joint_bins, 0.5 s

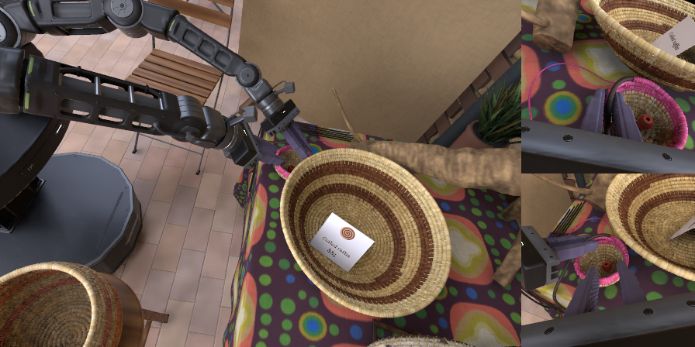R joints -17 46 -4 76 -19 11 -5, 785 3 113, 73 32 -61, 44 -89 7, 28. L joints 12 71 31 44 -13 20 -44, 881 90 47, 75 -44 -50, -50 -86 0, 13. Torso joints 373. Camera 711 -438 659, 7 57 -82, 98 11 15

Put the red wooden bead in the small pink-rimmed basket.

137 90 131 171 131 126 126 65 128 128 128 128 128 128 128 24 128
